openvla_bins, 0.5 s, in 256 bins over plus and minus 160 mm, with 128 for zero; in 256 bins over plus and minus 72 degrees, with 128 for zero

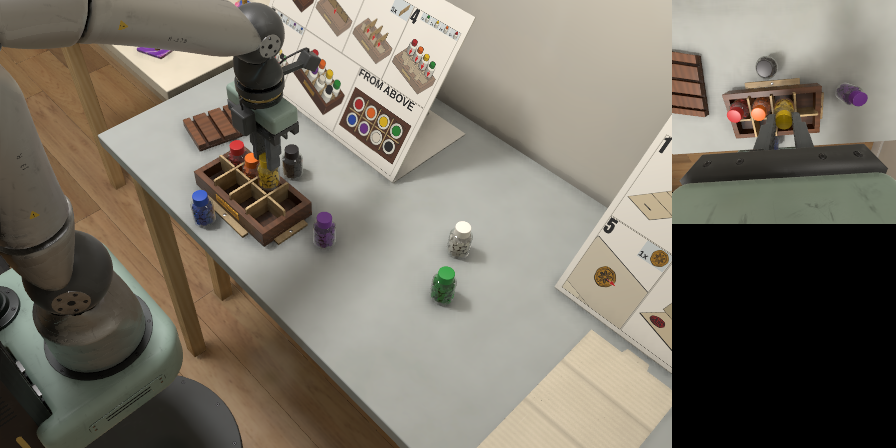R -109 -107 1031, -1 64 77, 68 57 -47, 23. Base. Camera 1624, 1 -64 -76

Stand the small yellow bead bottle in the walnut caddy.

128 142 144 128 128 128 0 128 128 128
